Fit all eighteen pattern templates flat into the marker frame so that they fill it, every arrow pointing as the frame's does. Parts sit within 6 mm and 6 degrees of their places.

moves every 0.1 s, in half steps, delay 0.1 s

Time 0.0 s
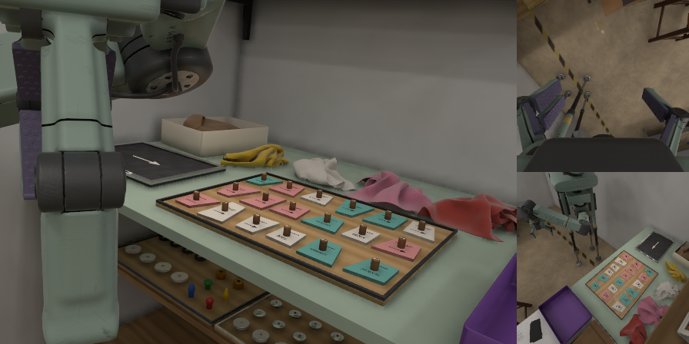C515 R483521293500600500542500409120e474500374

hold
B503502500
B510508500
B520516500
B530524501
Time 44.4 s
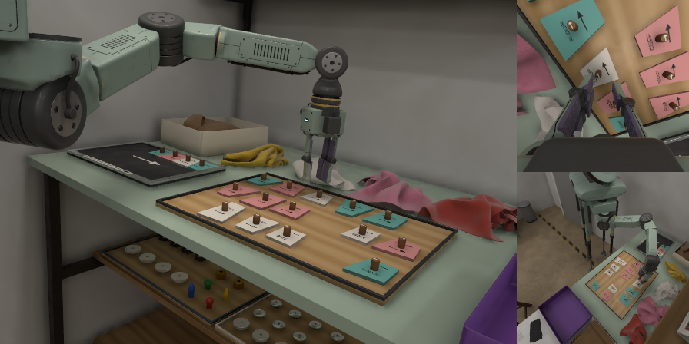C515 R540563487499600500409499458032e450498489

R511508491
R502504498
hold
hold
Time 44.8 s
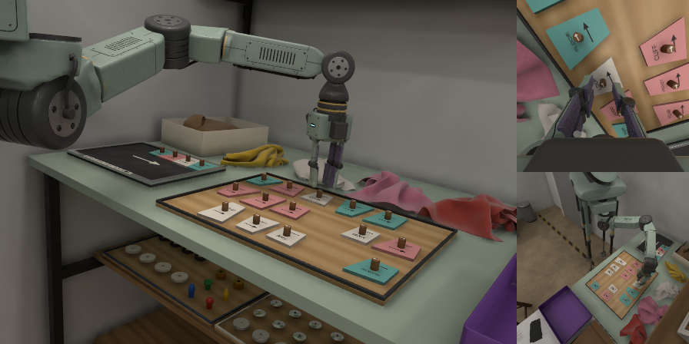C515 R542564486500600500409500458032e451498489

hold
R500510502
R498520502
R498526502
R498522502500500500476
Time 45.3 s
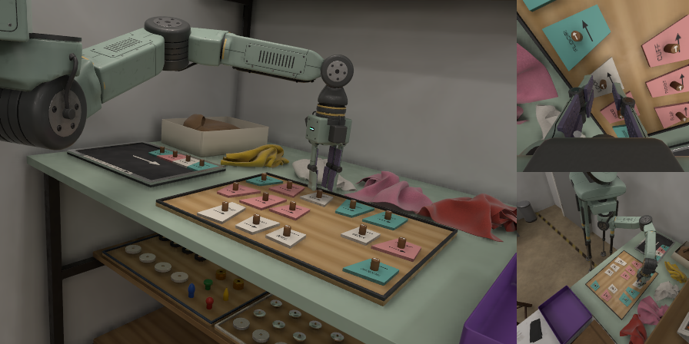C515 R541567486500600500409500458032e451500489

R500516500
R500510500
hold
hold
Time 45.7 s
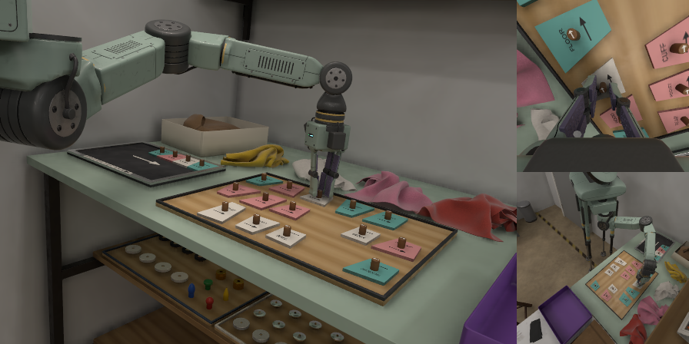C515 R541570486500600500409500458013e451501489

R500500500
hold
R500500500500500500496
hold
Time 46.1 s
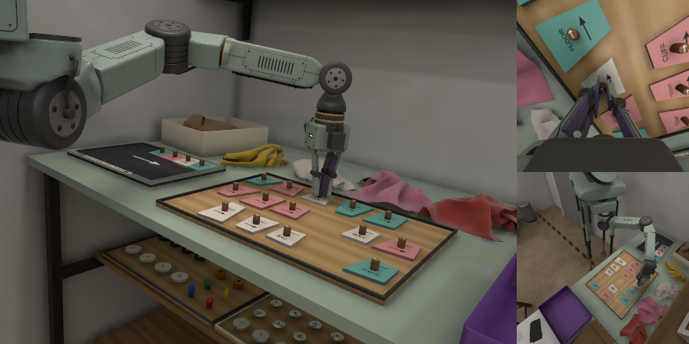C515 R541570486500600500409500458011e451501489

hold
R500494500
R498488502e498502502
R491476507
R478468516
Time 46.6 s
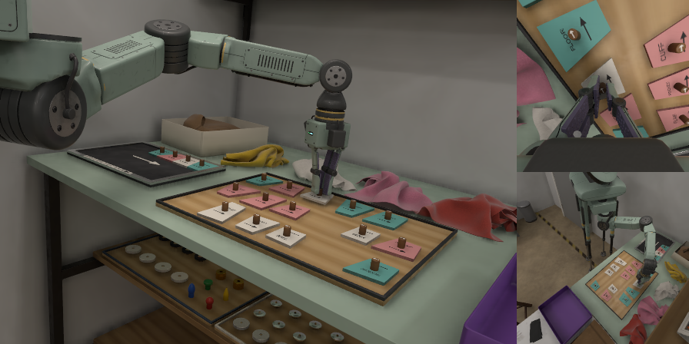C515 R541567487500600500409500458011e450501490

R459460528
R440460538
R418466554
R403478563
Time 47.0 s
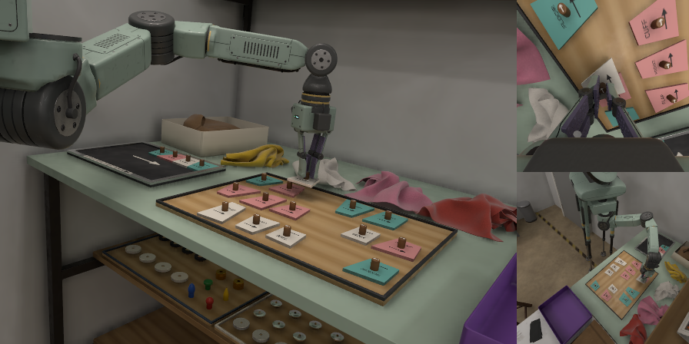C515 R529559495501600501409501458011e438496492

R390490571
R388496577
R385500585
R387500587
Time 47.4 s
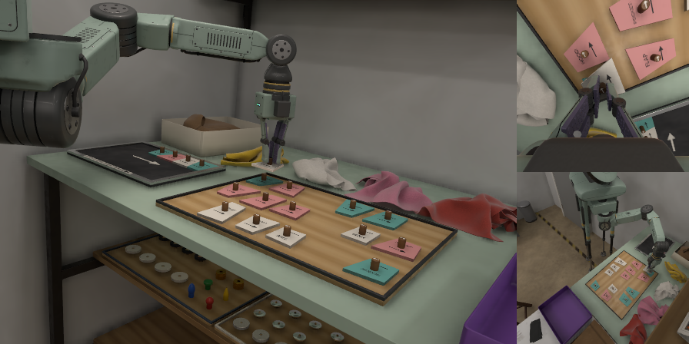C515 R503558513501600500409501458011e417495493

R391500582500502502500
R392496576
R388494571
R384492571e423510484
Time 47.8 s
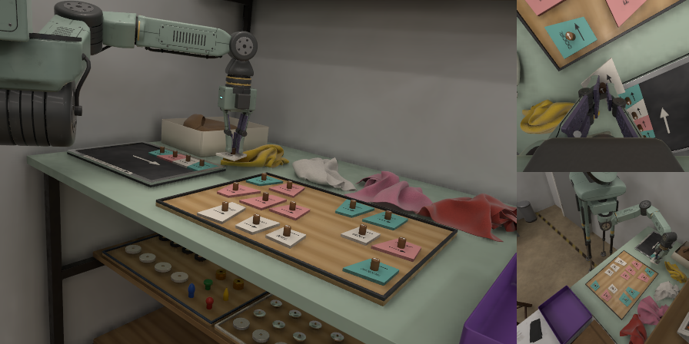C515 R483557527500600500409500459011e399496491

R384498571
R386506571
R393506570
R390504573
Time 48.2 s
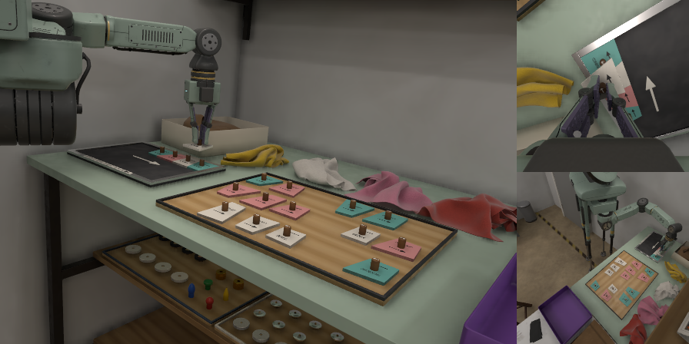C515 R459558541500600500409500459011e386499488

R394506576
R394508580
R402508573
R407512565
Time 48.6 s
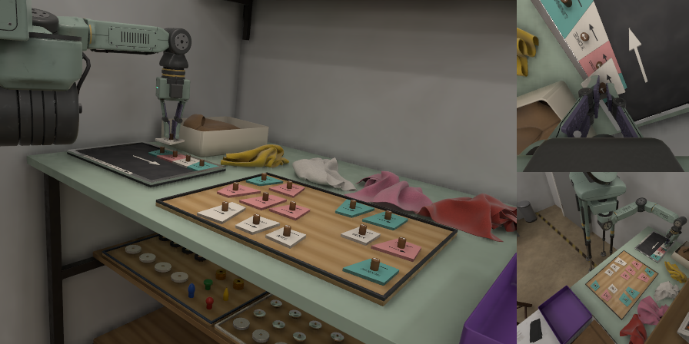C515 R437559557500600500409500459011e381502486

R427520549
R446528535
R470528521
R487524509
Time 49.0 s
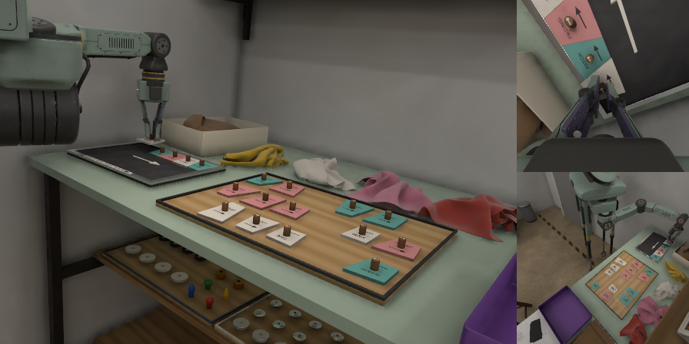C515 R425565565500600500409500459011e380506487

R498518504
R500512500
R500508500
R500504500
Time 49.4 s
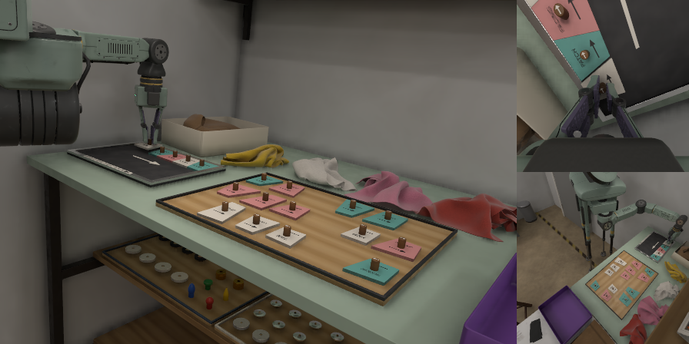C515 R425567565500600500409500459011e379507487

R500504500
R498502500
hold
hold
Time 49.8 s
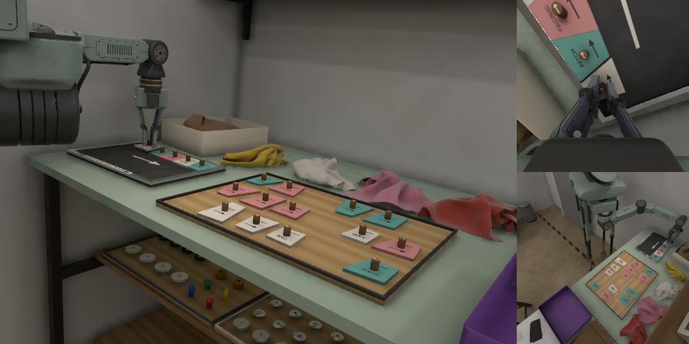C515 R424567565500600500409500459011e379508487

hold
R500504500
R500508498
R500510498
R500508500
R502506502
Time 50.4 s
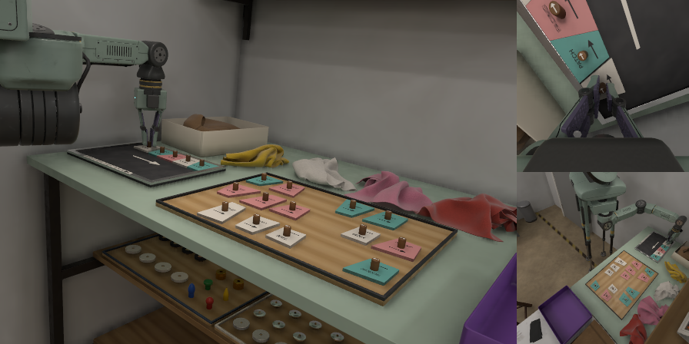C515 R424569565500600500409500459011e379508487

R506504503
hold
R502502500
hold
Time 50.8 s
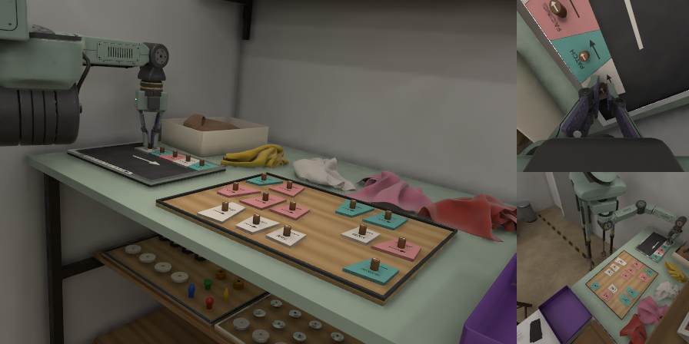C515 R425570565500600500409500459011e380509487

hold
R500502500500500500521
hold
hold
hold
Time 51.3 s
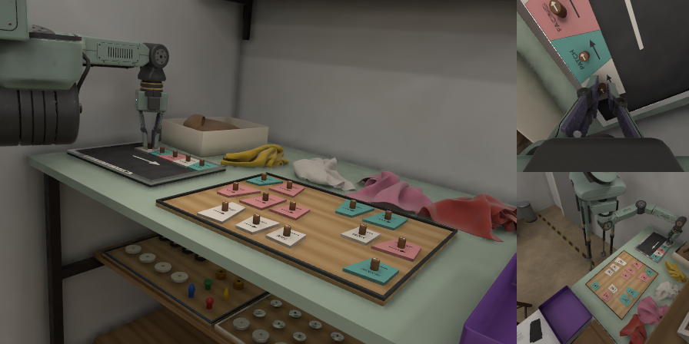C515 R425570565500600500409500459021e379509487

hold
hold
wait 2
R502494500
R504484498
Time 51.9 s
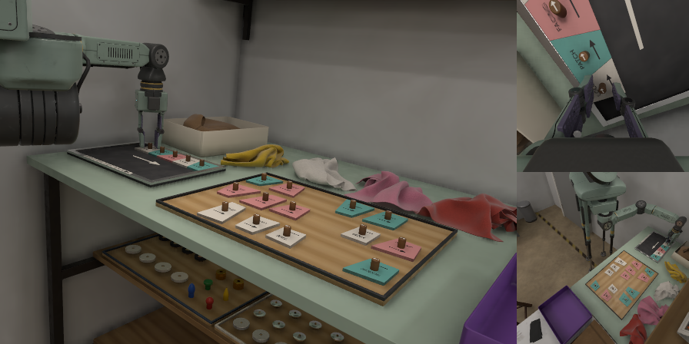C515 R425570565500600500409500459032e380509487

R509470493
R518458482
R534458465
R551464451
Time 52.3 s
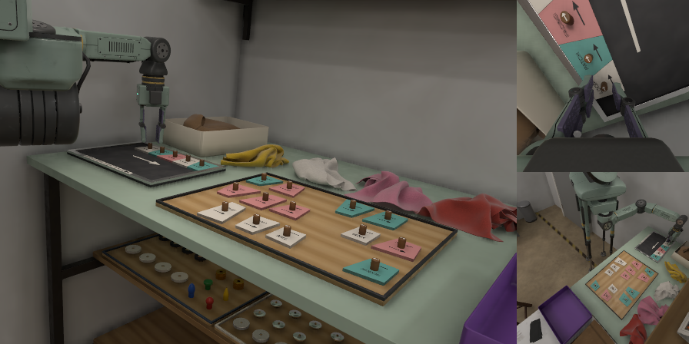C515 R428563563500600500409500459032e379504486

R567478434
R578486421
R587496412
R600500405
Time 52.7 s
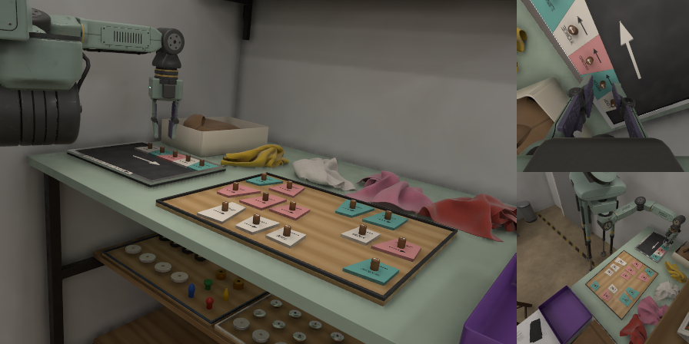C515 R442559549500600501409500459032e379499484

R600500403e521492508
R600500401e529490511
R600502399
R602504400
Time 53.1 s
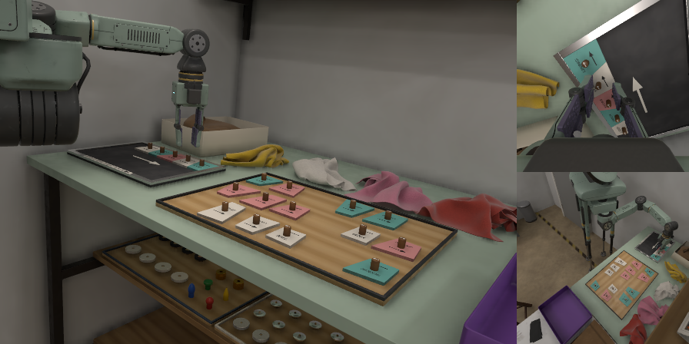C515 R463559529499600501409500459032e384496486

R603504396e554510525
R599502399e557524530
R596500403
R594498407
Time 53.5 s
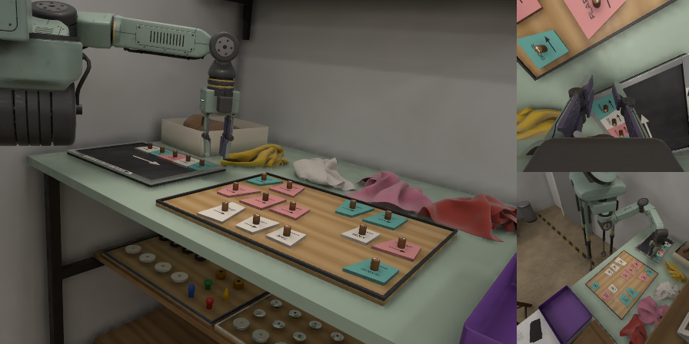C515 R486559505500600501409500459032e397498491

R593498411
R593500411
R596502407e597518516
R594502405e601530514
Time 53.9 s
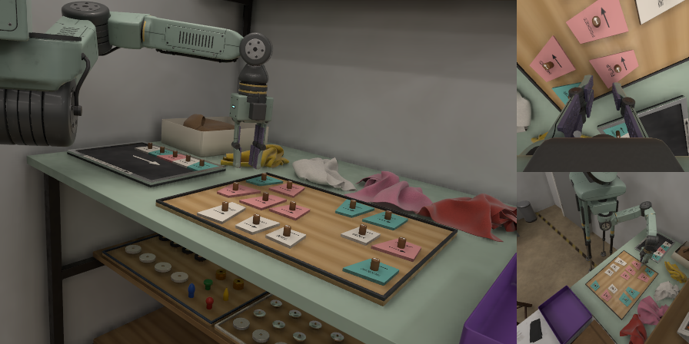C515 R503559489499600501409500459032e416496494

R594502403e604518504
R592500407
R596502403
R600502407
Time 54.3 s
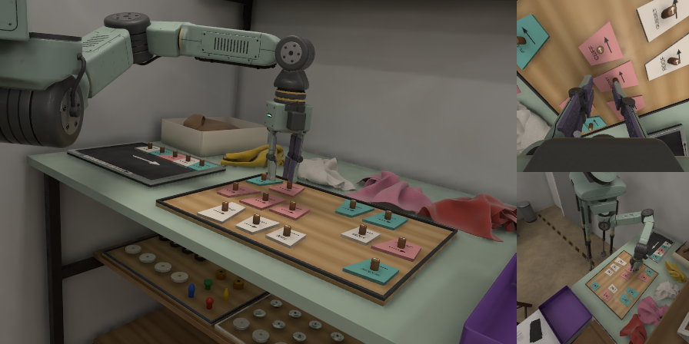C515 R525560467499600500409500459032e439498492

R602498404
R600496403
R591502411500498498500
R578510423
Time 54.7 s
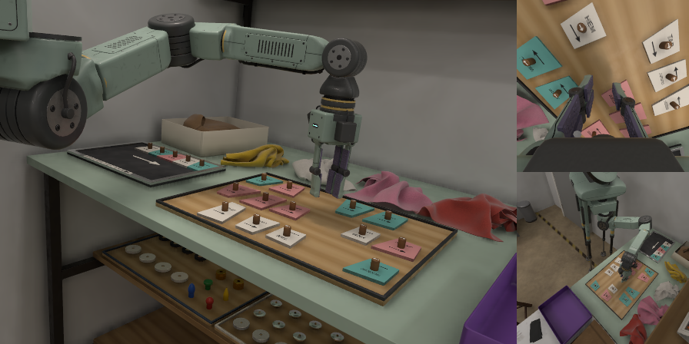C515 R546560447499600500409499458032e463497483

R558516443
R542520460
R522518480e523518490
R511512491
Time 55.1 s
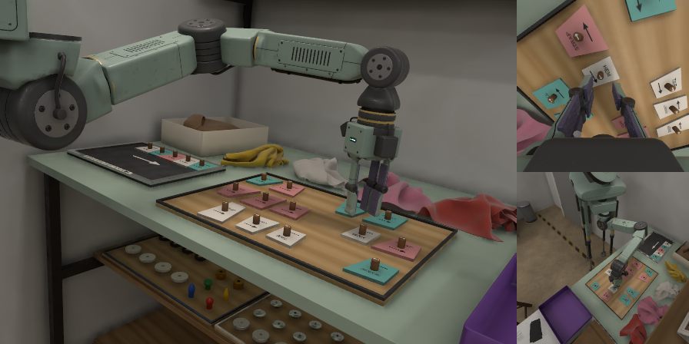C515 R555563438499600500409500458032e474500476

R504506498
hold
hold
hold
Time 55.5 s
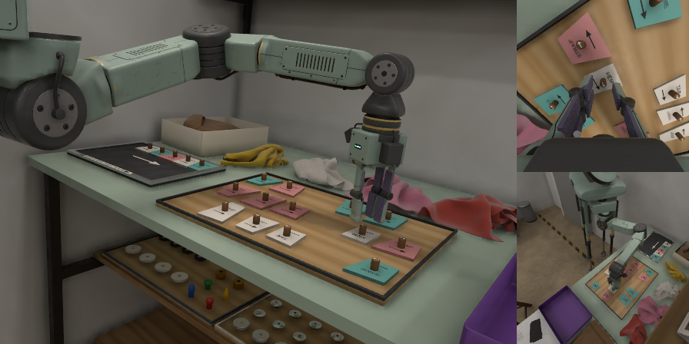C515 R555564437500600500409500458032e474501477

R500510500
R500520500
R498526500
R498524500500500500476
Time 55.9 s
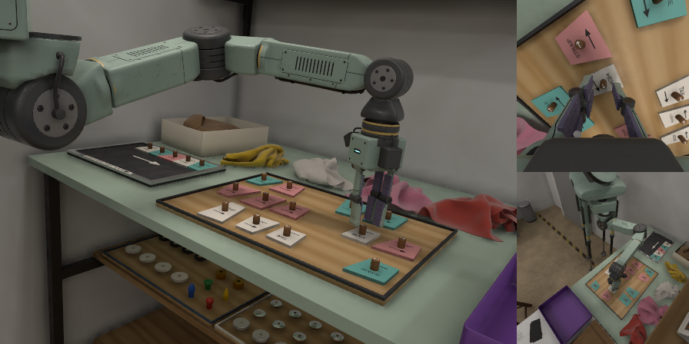C515 R555567437500600500409500458032e474502477

R498518500
R500510500
hold
hold
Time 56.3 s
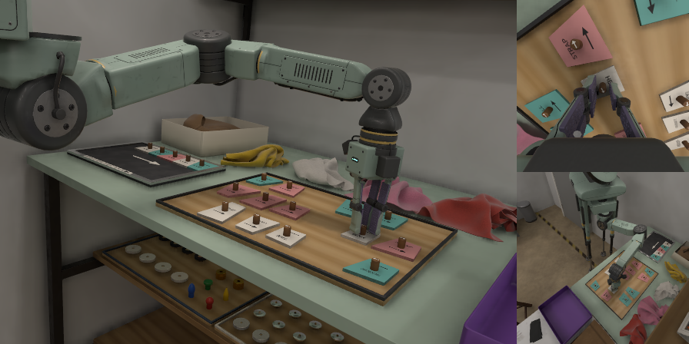C515 R555570437500600500409500458013e474503477

hold
hold
hold
R500500500500500500496
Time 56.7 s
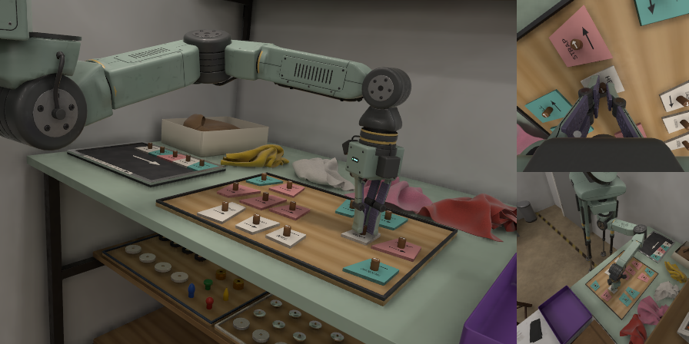C515 R555570437500600500409500458011e474503477

R500500500500500500504
hold
hold
R500496498
R498490500500502500500
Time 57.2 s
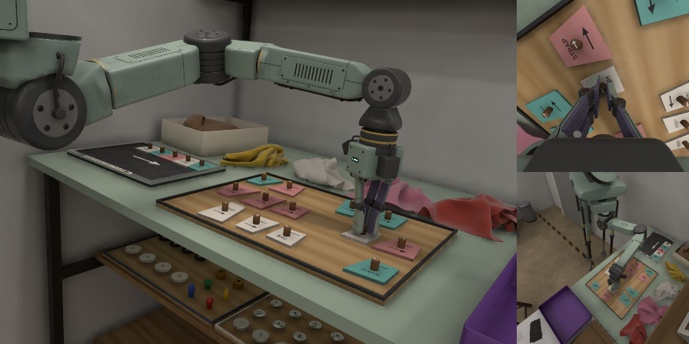C515 R555570437500600500409500458011e474503477

R493476507500506500500
R482464516500512500500
R465458533500522500500
R447458549500532500500
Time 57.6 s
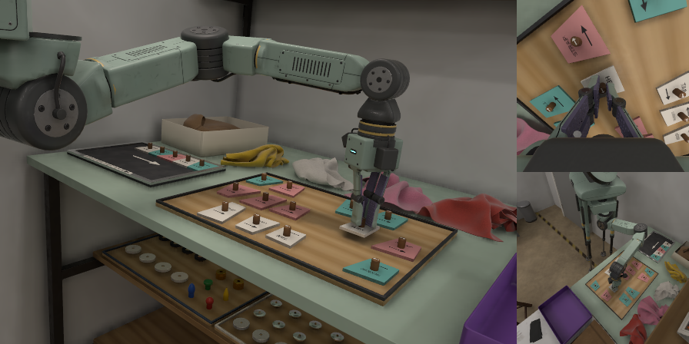C515 R551563440500600501406501466011e470500480

R431466567498544502500
R417476582500554502500
R411492590500560502500
R408504593500562502500
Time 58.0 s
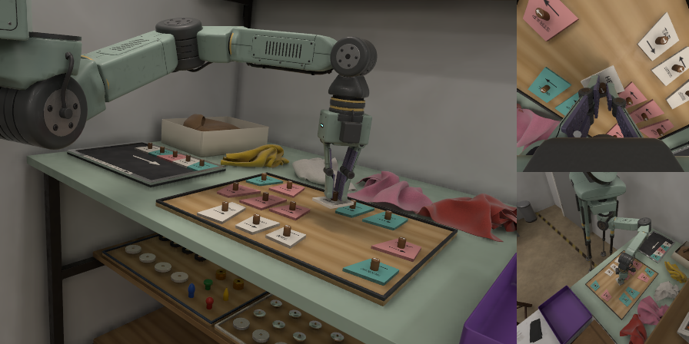C515 R538558454501600500400501496011e451499489

R404508597500562502500e392530539
R404506599500562502500
R402504599500562502500
R398502598500562502500
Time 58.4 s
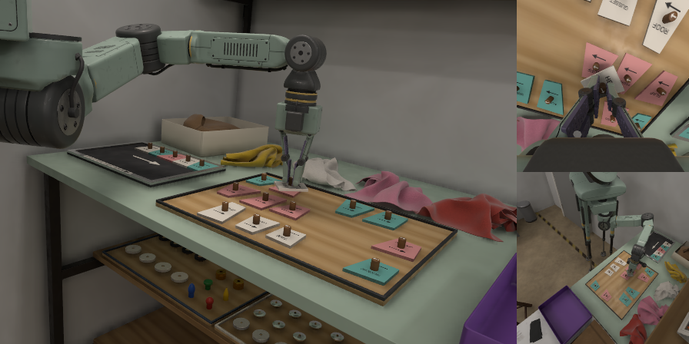C515 R515559476500600500411500545011e427505496

R398498600500562500500
R398498600502564500500
R400500597502564502500
R401502591502564502500
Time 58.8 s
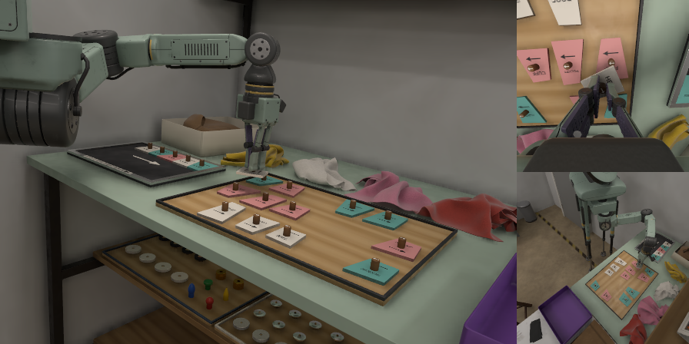C515 R494559497501600500439500579011e404510496

R406500591500562502500
R406498595500562500500e426500479
R404500593500562500500e430492475
R401502591502564500500
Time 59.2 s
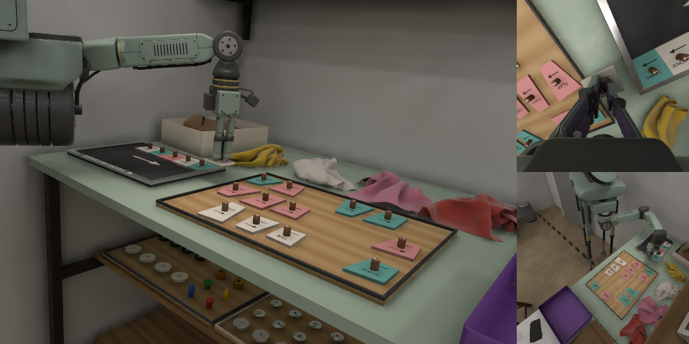C515 R477559513500600499473501596011e388512492

R404502591502564500500
R408500595502564502500
R410498594502562502500
R406498595500564500500e475492485
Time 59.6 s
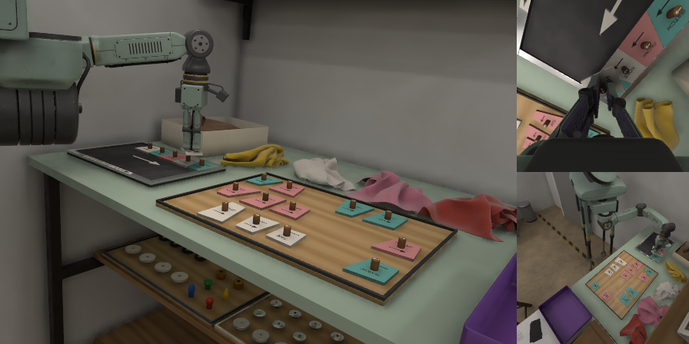C515 R455559535500600500524500597011e379514488

R404496595500562500500e481480486
R400494599502562500500
R404498597504562500500
R408504591502562500500
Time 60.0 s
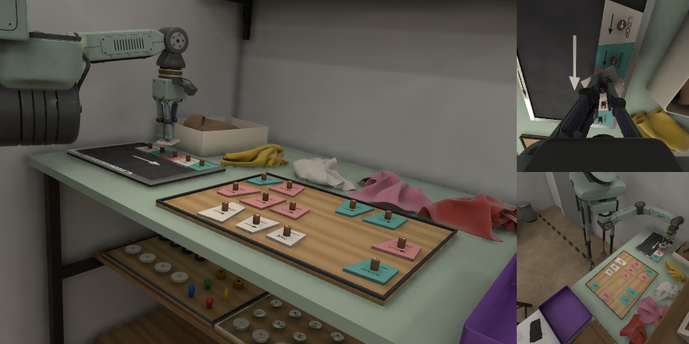C515 R437558552501600499559500581011e377513487

R415510586502558502500
R424518579502552502500
R444526561504540500500
R460530542504530500500
